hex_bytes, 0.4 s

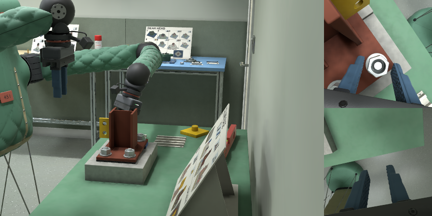R -263 267 1221, 0 100 0, -15 0 -99, 28. L -146 494 1638, -32 93 -21, -55 0 83, 44. Camera 602, 0 24 97, 100 -2 0

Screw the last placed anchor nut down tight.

8027FE8008008007FFBEE7FF80780886F7F37179B8
